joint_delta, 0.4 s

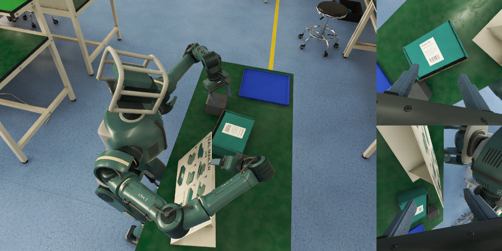R joints 108 30 -83 71 -36 110 -35, 423 -104 367, -52 40 -76, -85 -18 49, 85. L joints 119 70 -74 127 107 -107 9, 346 280 341, 34 0 -94, -72 -64 -26, 70. Torso joints 335. Base. Camera 416 -666 1215, -15 64 -76, 96 26 3

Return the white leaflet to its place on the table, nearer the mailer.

done
